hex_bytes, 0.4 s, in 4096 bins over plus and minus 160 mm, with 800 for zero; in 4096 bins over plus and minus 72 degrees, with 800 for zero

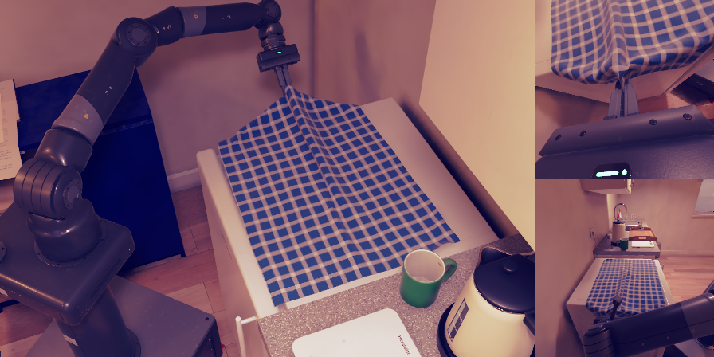R 1 1152 1384, 24 66 -71, -94 0 -33, 3. Camera 2038, -3 74 68, 100 5 0

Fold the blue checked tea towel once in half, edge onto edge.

A458435797F56EB806FFF
